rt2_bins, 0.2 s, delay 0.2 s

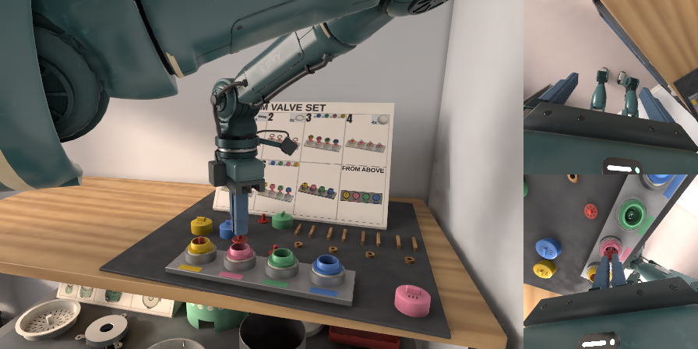R 275 -419 909, 0 1 -100, -99 -13 0, 6. L 398 124 1057, 0 0 -100, 0 -100 0, 110. Base. Camera -245 -308 1141, 93 -27 -26, -28 -96 -1

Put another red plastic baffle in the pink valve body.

0 128 128 122 128 128 128 246 128 128 128 128 128 128 0 128 128 128
